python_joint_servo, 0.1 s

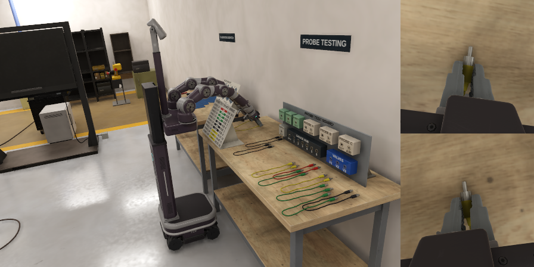R joints -17 65 23 44 -30 19 42, 689 -35 37, 54 0 -84, 0 -100 0, 13. L joints -7 63 19 56 -20 10 26, 690 123 36, 54 -1 -84, -1 -100 0, 13. Torso joints 741. Base. Camera -361 -2079 867, 24 90 -35, 95 -29 -10
right.servo_j([-0.296, 1.129, 0.406, 0.767, -0.517, 0.328, 0.741])
right.gripper.move(0.013)
left.servo_j([-0.127, 1.099, 0.334, 0.971, -0.351, 0.180, 0.448])
left.gripper.move(0.013)
torso.move(0.741)
base.move(0.000, 0.000, 0.000)

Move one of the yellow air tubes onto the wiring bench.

right.servo_j([-0.291, 1.192, 0.388, 0.720, -0.522, 0.322, 0.741])
right.gripper.move(0.000)
left.servo_j([-0.126, 1.150, 0.328, 0.926, -0.359, 0.175, 0.454])
left.gripper.move(0.000)
